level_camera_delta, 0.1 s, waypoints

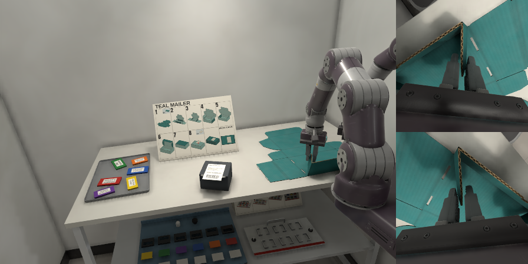R 609 595 995, 0 100 0, -56 -1 -83, 16. L 439 594 961, 0 100 -1, -86 0 51, 16. Base. Camera 659, -4 41 91, 100 9 0

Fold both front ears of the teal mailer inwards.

R542494506500589499518 L458494488500411501518 B500500500
